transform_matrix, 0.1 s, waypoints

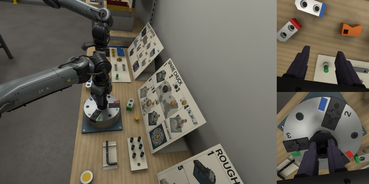R 367 28 126, 0 0 -100, 46 89 0, 21. L 355 297 131, 0 0 -100, -4 100 0, 50. Base. Camera 404 -433 663, 20 68 -70, 98 -13 15
right matrix: -0.888 0.459 0.000 0.367 0.459 0.888 -0.004 0.028 -0.002 -0.004 -1.000 0.126; gripper: 0.021
left matrix: -0.999 -0.044 -0.002 0.355 -0.044 0.999 -0.003 0.297 0.002 -0.002 -1.000 0.131; gripper: 0.050
base: 0.000 0.000 0.000

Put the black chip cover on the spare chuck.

right matrix: -0.889 0.458 -0.004 0.367 0.458 0.889 0.001 0.028 0.004 -0.001 -1.000 0.110; gripper: 0.000
left matrix: -0.999 -0.044 -0.002 0.355 -0.044 0.999 -0.002 0.297 0.002 -0.002 -1.000 0.132
